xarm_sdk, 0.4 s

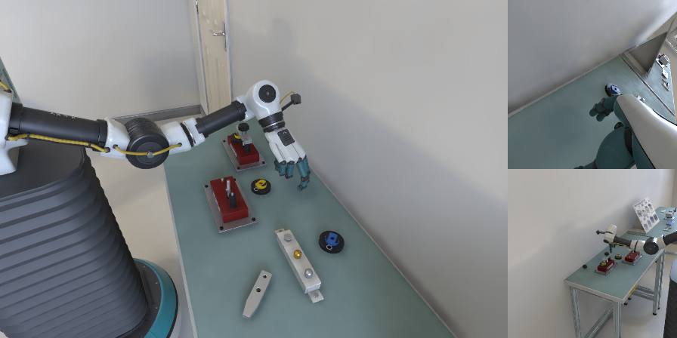R 634 -321 53, 0 0 -100, 14 -99 0, 80, tips 15 -1 124, 24 94 126, 6 94 125, -10 40 66, -21 39 60. Base. Camera 251 -796 548, 39 68 -62, 87 -50 0
arm.set_servo_cartesian([634.0, -321.3, 52.7, 179.9, 0.0, 7.8])
arm.set_gripper_position(708)
arm.move_thumb(15.0, -0.6, 124.3)
arm.move_index(23.6, 94.4, 125.7)
arm.move_middle(6.3, 94.5, 125.4)
arm.move_ring(-10.1, 40.3, 65.8)
arm.move_little(-21.4, 39.1, 60.1)
base.move(0.0, 0.0, 0.0)

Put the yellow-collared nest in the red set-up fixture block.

arm.set_servo_cartesian([619.3, -311.6, 56.6, 180.0, 0.1, 6.8])
arm.set_gripper_position(706)
arm.move_thumb(15.1, -0.3, 125.0)
arm.move_index(23.6, 93.9, 125.7)
arm.move_middle(6.3, 94.9, 125.3)
arm.move_ring(-10.2, 40.4, 66.4)
arm.move_little(-21.1, 39.1, 60.2)
base.move(-0.1, 0.2, 0.0)
